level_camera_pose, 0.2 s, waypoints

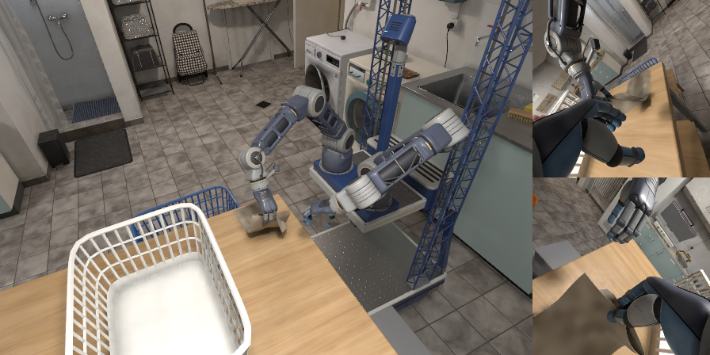R -38 818 796, -3 100 7, 41 7 -91, 0, tips 12 32 106, 16 44 106, 2 41 107, -11 39 102. L 120 792 744, -8 100 4, 90 9 -43, 48, tips 13 -9 105, 18 -69 106, 4 -69 106, -10 -70 102. Camera 1825, -4 63 78, 100 6 0
R491704449497600507541507409000t500500500i500500500m500500500r500500500 L530698436492600504590509457048t500500500i500500500m500500500r500500500

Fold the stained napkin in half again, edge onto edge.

R488704454501600497541497409000t503519492i501487495m502493496
